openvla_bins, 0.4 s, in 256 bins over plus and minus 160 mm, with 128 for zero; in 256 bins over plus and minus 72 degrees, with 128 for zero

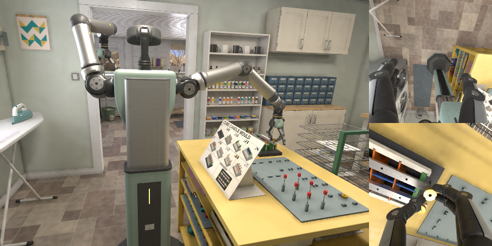R 601 108 1474, -3 96 27, 69 21 -69, 17, tips 0 -18 145, 23 13 145, 0 16 146, -23 77 145. L -544 -358 1512, -3 96 26, 97 -4 24, 126, tips 0 76 145, 23 -74 147, 0 -74 147, -23 -74 147. Base. Camera 1432, 3 -96 -26

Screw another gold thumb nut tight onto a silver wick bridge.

128 133 129 128 128 128 4 128 128 128 128 128 128 128 128 128 128 128 128 128 128 128 128 128 128 255 128 128 128 128 128 128 128 128 128 128 128 128 128 128 128
